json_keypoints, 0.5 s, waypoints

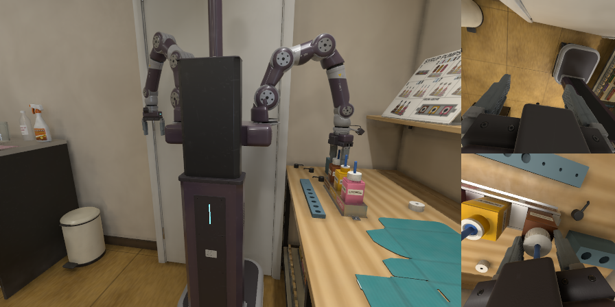R 93 -515 138, 0 0 -100, 89 45 0, 54. L 197 442 231, 0 0 -100, 0 -100 0, 94. Base. Camera -907 -223 394, 95 19 -23, 19 -98 -1
{"right": {"points": [92.8, -515.5, 257.5, 59.4, -531.9, 137.5, 125.7, -498.8, 137.5]}, "left": {"points": [197.4, 442.1, 351.5, 197.3, 385.2, 231.4, 197.4, 499.2, 231.5]}, "base": [0.0, 0.0, 0.000]}

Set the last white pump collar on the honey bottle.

{"right": {"points": [93.4, -515.7, 266.7, 59.4, -532.0, 146.7, 127.5, -498.4, 146.8]}, "left": {"points": [197.9, 442.4, 351.2, 197.8, 385.5, 231.1, 197.8, 499.5, 231.3]}, "base": [0.2, -0.2, 0.000]}
